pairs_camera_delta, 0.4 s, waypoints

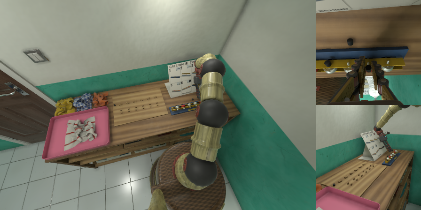R 371 -79 1053, 15 90 40, 97 -22 13, 14. Base. Camera 934, 0 -52 -86

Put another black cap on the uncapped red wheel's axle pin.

position x=+12 y=+10 z=-47 rotation rx=+11.5 ry=-2.1 rz=+2.4 grip=-3 | base forward=+0 left=-1 turn_left=+0.0
